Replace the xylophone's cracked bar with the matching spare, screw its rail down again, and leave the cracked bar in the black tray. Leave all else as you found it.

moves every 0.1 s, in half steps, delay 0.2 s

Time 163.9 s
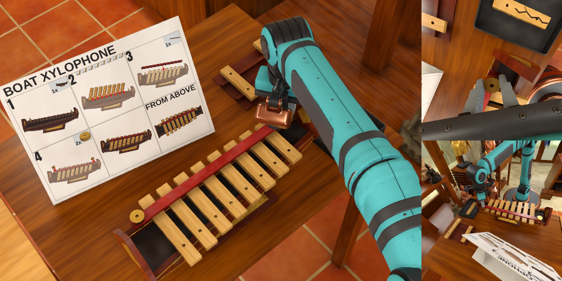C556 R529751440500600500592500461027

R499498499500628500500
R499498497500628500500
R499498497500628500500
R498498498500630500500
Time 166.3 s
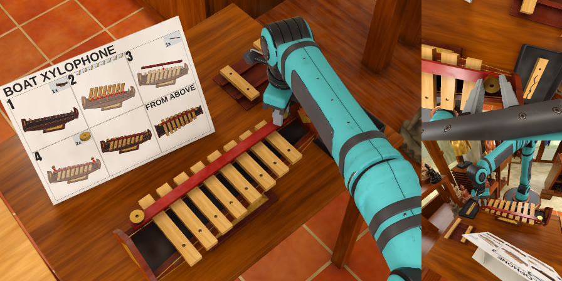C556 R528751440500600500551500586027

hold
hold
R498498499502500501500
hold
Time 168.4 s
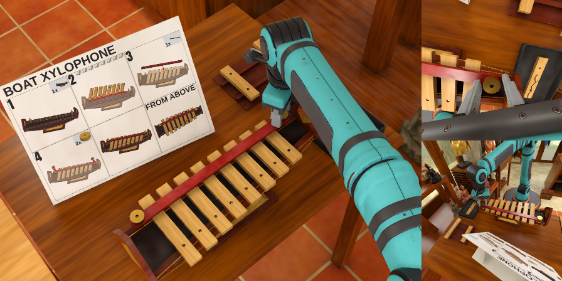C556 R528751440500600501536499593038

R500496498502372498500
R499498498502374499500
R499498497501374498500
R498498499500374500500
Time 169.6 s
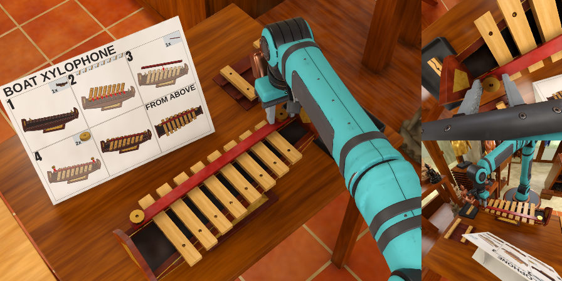C556 R528751440499600501411500454038

R499496496500374500500
R500496496500372500500
R499498498500372500500
R500498498500372498500
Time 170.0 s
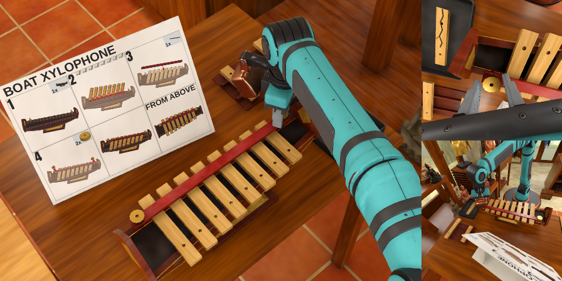C556 R528751440499600500462500407038

R500498498500374498500
R499496497501374498500
R499496497500374500500
R500496497500376500500
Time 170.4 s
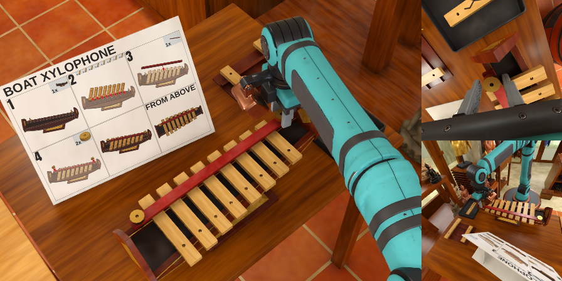C556 R528751440500600500550500414038

R500498497500410500500
R501498497500452500485
hold
hold
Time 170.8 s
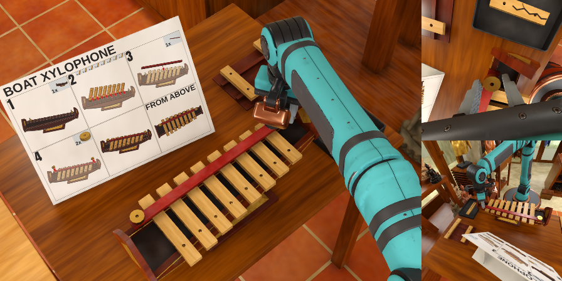C556 R528751440500600500596500470038

hold
R500496498500504500500
R500496498500536500495
R500498498500580500500
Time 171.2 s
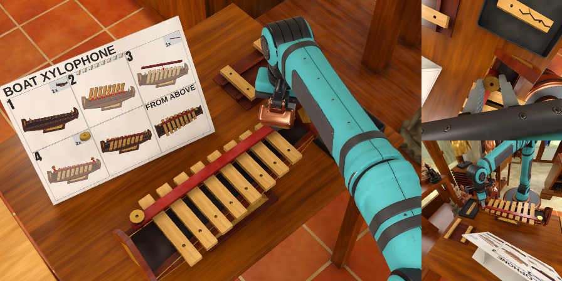C556 R528751440500600500597500477027

R499498498500614500500
R500498500500624500500
R500498500500626500500
R500498500500626500500
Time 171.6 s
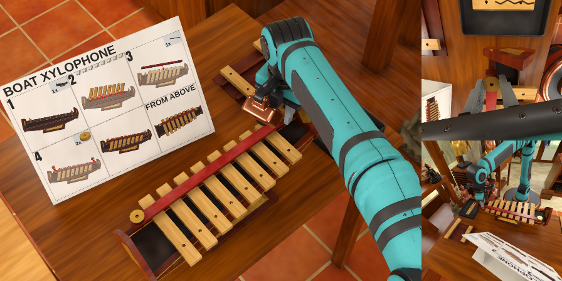C556 R528751439500600500574500433027

R500498500499628502500
R501498498499628502500
R500498498500628502500
R500498498500626500500
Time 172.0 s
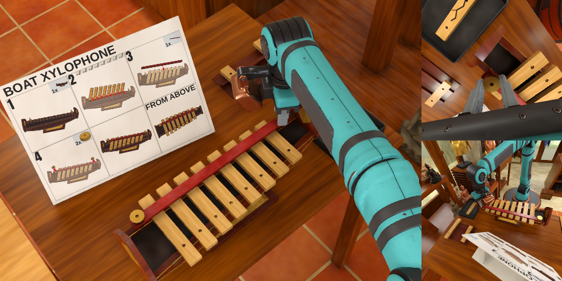C556 R528751440499600500503500400027

R499498498500626500500
R500498496500626500500
R499498496500628500500
R498498496500628500500
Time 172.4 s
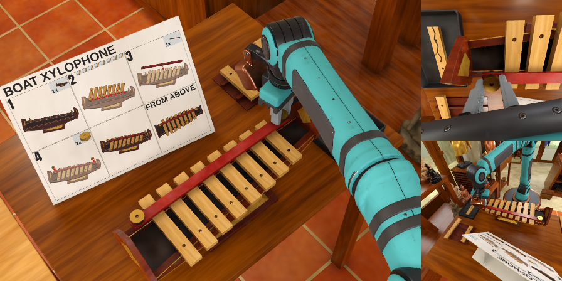C556 R528751440499600500430500429027

R500498496499626502500
R499498496499626502500
R498498496500626502500
R498498496500628500500
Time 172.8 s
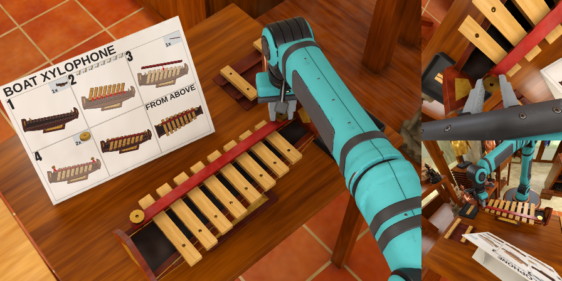C556 R528751440499600501400499501027

R499498496500628500500
R498498497501626502500
R497498497500626503500
R498498496499626502500
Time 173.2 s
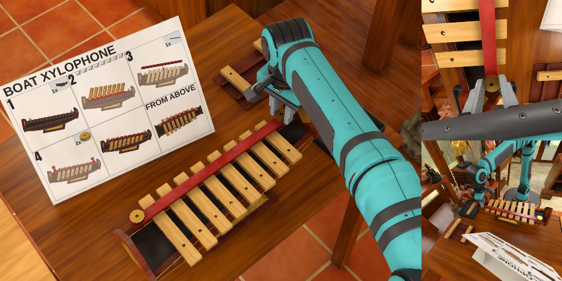C556 R528751440500600501432499573027

R497498496499628502500
R499498498500628502500
R498498498500626502500
R498498498500626502500
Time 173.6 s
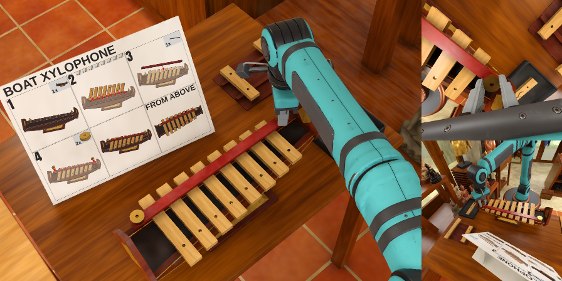C556 R528751440500600501505499600027

R497498497501626502500
R496498498499604503500
R497498497499560501500
hold
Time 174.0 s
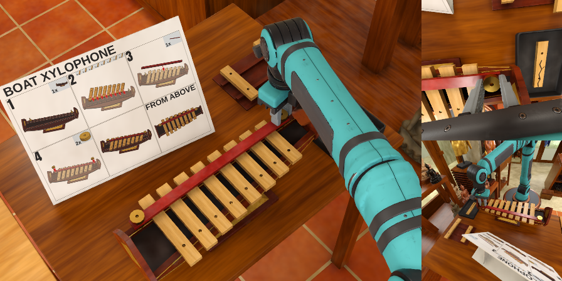C556 R529751440501600501575499566027

hold
hold
R498498499502500501515
R498498499502500501511
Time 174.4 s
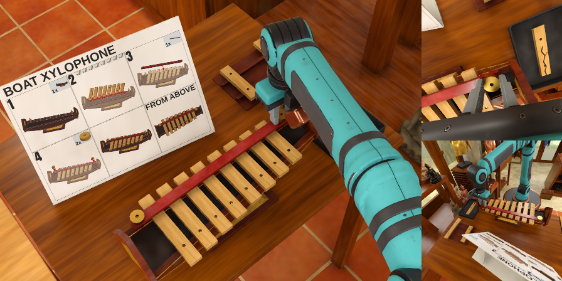C556 R529751440501600500585499552027

hold
R499496497
R499496497500492500500
R499496497500454500500
R499496497500412500500
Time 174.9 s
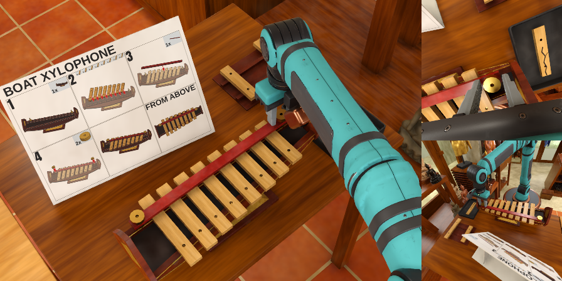C556 R528751440500600501585499552038

R500498497500384500500
R500498497501374499500
R499498498502374499500
R499496498502372499500
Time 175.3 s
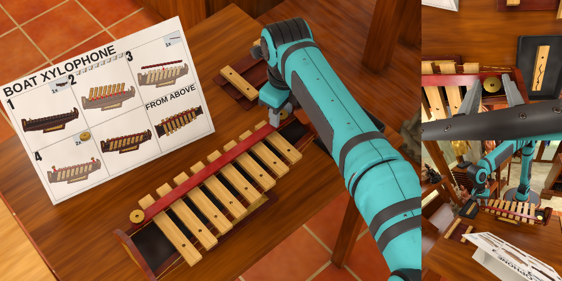C556 R528751440500600500555500584038

R500496500502374500500
R500498498502372500500
R500498498502374500500
R499498497500372500500
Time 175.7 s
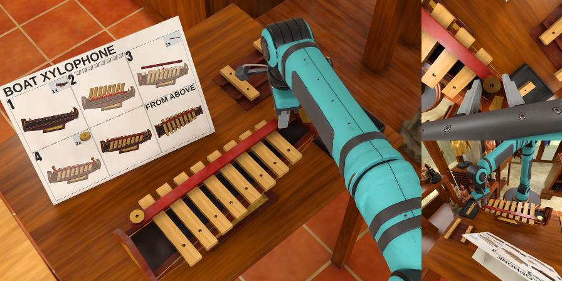C556 R528751440500600501478499597038

R501496498501374498500
R500498497501374499500
R501498497503374501500
R499498496502372499500
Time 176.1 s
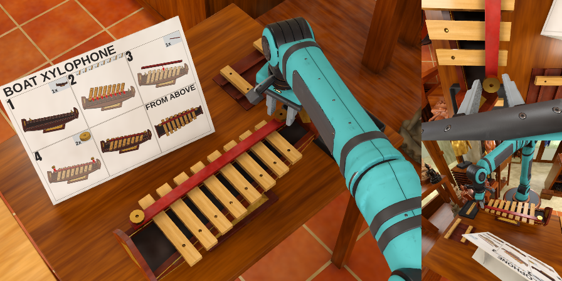C556 R528751440499600501414499551038

R500496498502372500500
R498496498500372500500
R501496498500374500500
R501498498500374500500
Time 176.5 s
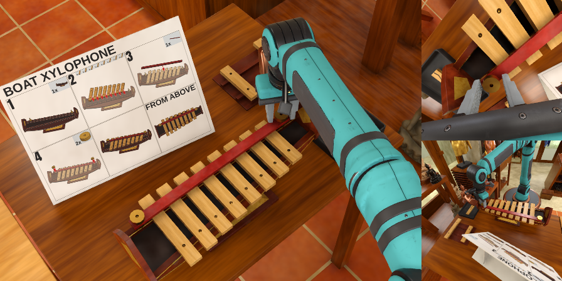C556 R528751440499600501404499473038

R500498497500374500500
R500498497500374500500
R501498497500372500500
R501498497502372499500
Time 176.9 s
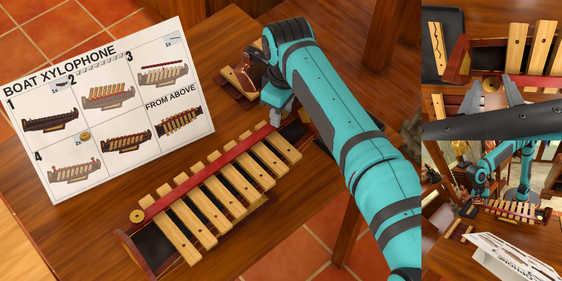C556 R528751440499600500452499412038

R500498498502372500500
R500496498500374500500
R501496498500374500500
R501496498500374500500
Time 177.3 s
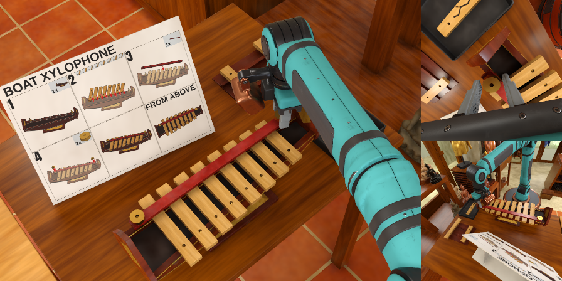C556 R528751440499600500531500405038

R500496497501374498500
R500496497502406499500
R498498496500448500485
R499498498500484500500
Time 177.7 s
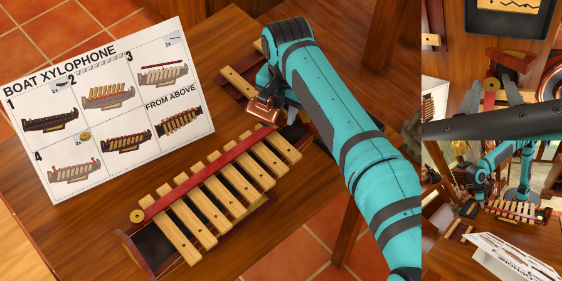C556 R528751440500600500590500456038

hold
hold
R500498498500502500500
R500498498500532500495
R500498498500576500500
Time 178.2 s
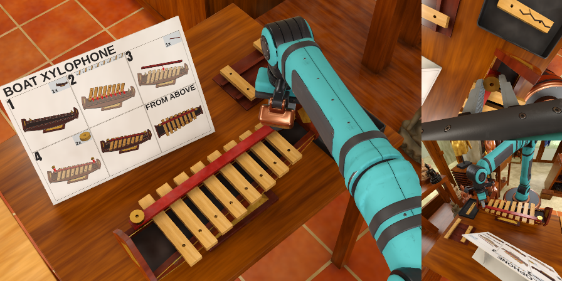C556 R528751440500600500597500477027

R499498498500612500500
R499498498498624501500
R500498497498626501500
R500498497499628501500
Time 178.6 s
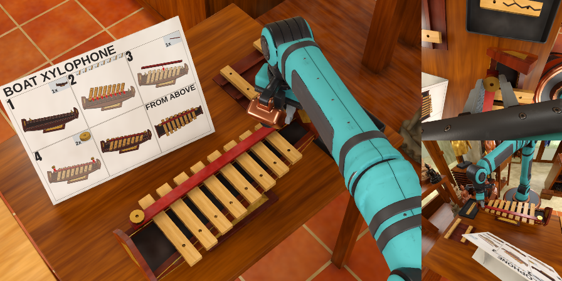C556 R528751440500600500582500442027

R499498497500628500500
R499498497500628500500
R498498498498626500500
R500500498498626502500
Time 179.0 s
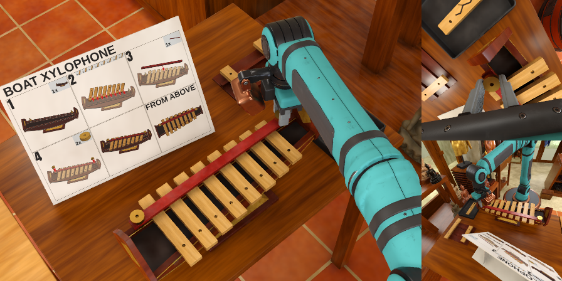C556 R528751440499600500515500401027

R499500498499626502500
R499500498500628500500
R500500497500628500500
R500500497499628502500
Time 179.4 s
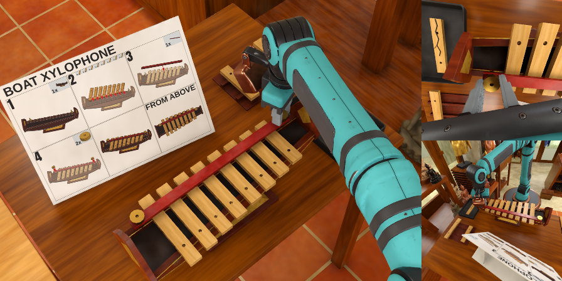C556 R528751440498600500439499420027

R499500497499626502500
R499498497499626502500
R498498498498626500500
R500498498498628500500
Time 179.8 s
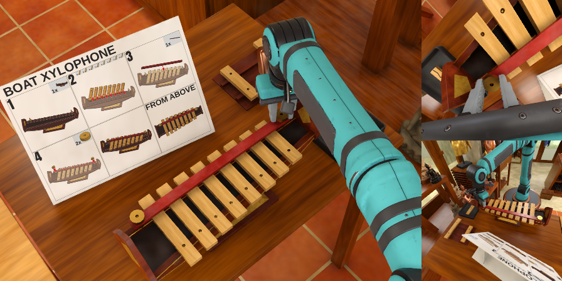C556 R528751440499600501401499489027

R499498498498628501500
R499500498500628500500
R499500498500626500500
R498500499499626502500
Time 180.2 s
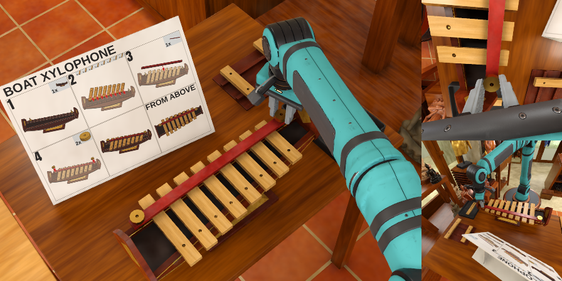C556 R528751440499600501417499556027

R498500499499626502500
R498500499499628502500
R498500498500628500500
R498500498500628500500
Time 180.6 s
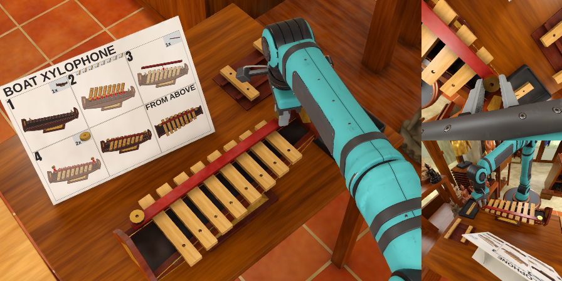C556 R528751440500600501493499600027

R497500499498626501500
R497500499498606501500
R497500500499564501500
hold
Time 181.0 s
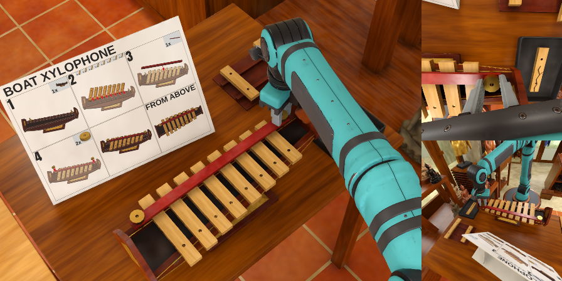C556 R529751440501600501567499574027

hold
R498500499502500501500
hold
hold
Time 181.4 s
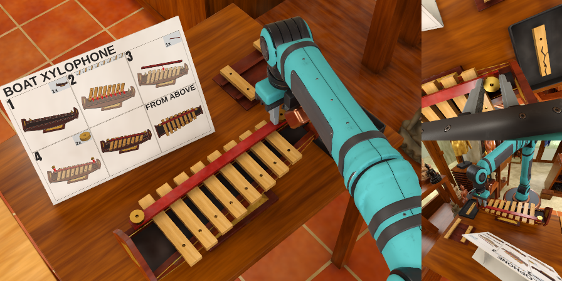C556 R529751440501600500585500552027

R499498497500500500500
hold
hold
hold
R499496497500500500500
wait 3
R499496497500500500515
R499496497500500500511
hold
hold
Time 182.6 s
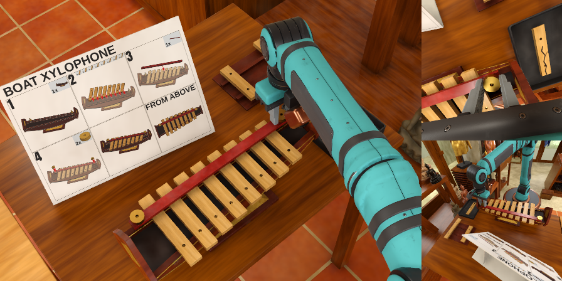C556 R528751440501600500586500552038

R501498498500492500500
R500500500502460501500
R498500499502422501500
R498500499502394501500
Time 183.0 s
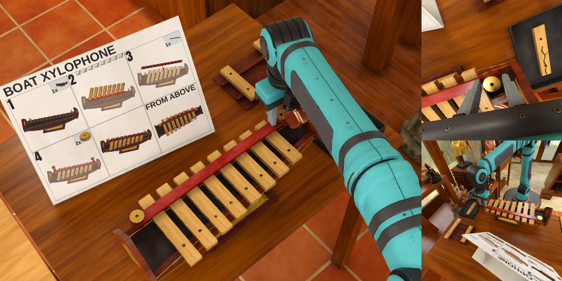C556 R528751440501600500586500552038

R499498499501380499500
R500496500502376499500
R499496498502374499500
R500496498502374500500
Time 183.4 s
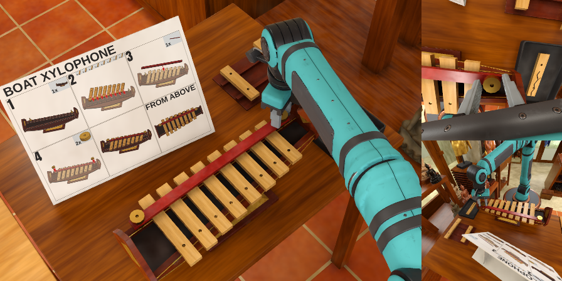C556 R528752440500600501542500591038

R500498496502372500500
R500498498502372498500
R501498498503372499500
R499496497503374499500
